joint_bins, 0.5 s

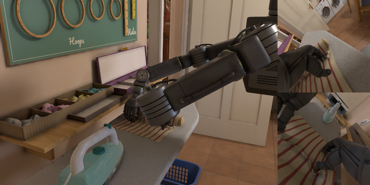R joints 70 9 -95 46 118 -52 -70, 576 14 904, -1 0 -100, 0 100 0, 32, tips 14 16 105, 18 61 106, 3 61 105, -10 61 102, -23 63 92. L joints 56 36 -84 101 79 -48 -33, 420 18 907, 0 -1 -100, 0 100 -1, 34, tips 12 -17 105, 18 -62 106, 3 -64 105, -10 -63 102, -23 -64 92. Torso joints 828. Base. Camera 37 911 1366, 48 -82 -30, -87 -50 0

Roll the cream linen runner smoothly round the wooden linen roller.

147 146 117 170 128 134 156 96 127 128 127 128 128 128 128 128 128 128 128 128 128 128 128 132 148 134 160 108 126 176 108 128 128 128 128 128 128 128 128 128 128 128 128 128 128 128 128 128 128 128
